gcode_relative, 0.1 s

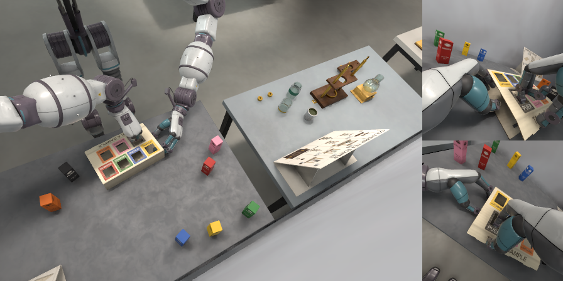R 417 30 46, -22 -2 -98, 97 12 -22, 12, tips 22 36 153, 23 83 154, 9 54 87. L 495 101 22, 9 -87 -48, -97 3 -23, 38, tips 24 -31 153, 30 -88 155, 7 -90 154. Base. Camera 978 -81 1049, -34 35 -88, 49 86 15

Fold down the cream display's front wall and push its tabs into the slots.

T1 G91 G1 X0.6 Y-0.1 Z0.6 A0.0 B2.1 C0.0 S15.4
T1 M100 (thumb) 0.0 -2.5 0.0
T1 M100 (index) 0.1 2.2 -0.3
T2 G91 G1 X0.0 Y0.0 Z0.0 A0.0 B0.0 C0.0 S40.1
